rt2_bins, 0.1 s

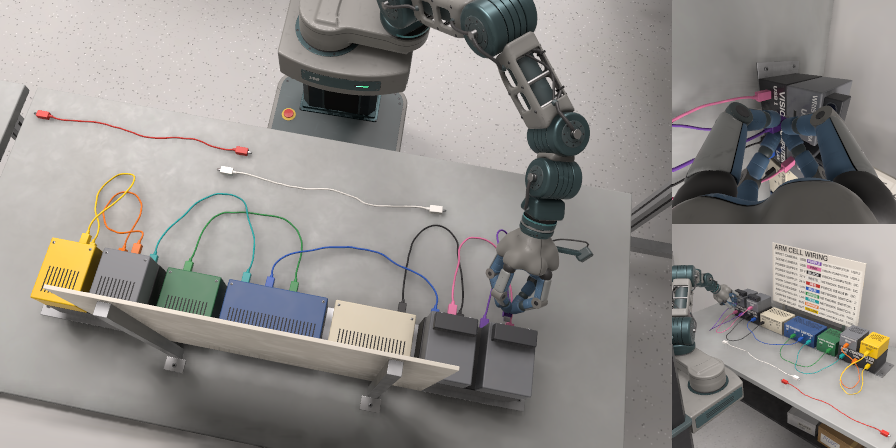R 633 449 123, 71 -2 -71, 48 -72 50, 9, tips 0 -19 155, 8 0 151, 0 9 151, -20 0 156. Base. Camera 927 152 1248, -33 -5 -94, -17 98 1

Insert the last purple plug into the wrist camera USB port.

0 130 129 128 128 129 127 255 128 128 128 128 128 128 128 128 128 128 128 128 128 128 128
